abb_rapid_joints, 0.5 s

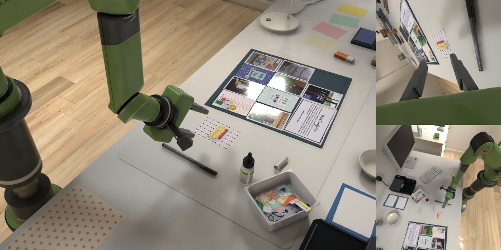R joints -23 53 128 112 57 -106, 315 289 89, 17 72 -67, -16 -65 -74, 52. Camera 649 -240 683, -41 60 -69, 83 56 0
MoveAbsJ [-23.4,52.9,128.5,112.2,56.9,-106.4], vmax, fine, tool0;
g_MoveTo 52.3;

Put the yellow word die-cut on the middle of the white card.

MoveAbsJ [-22.7,49.9,130.1,110.7,56.1,-104.7], vmax, fine, tool0;
g_MoveTo 57.2;
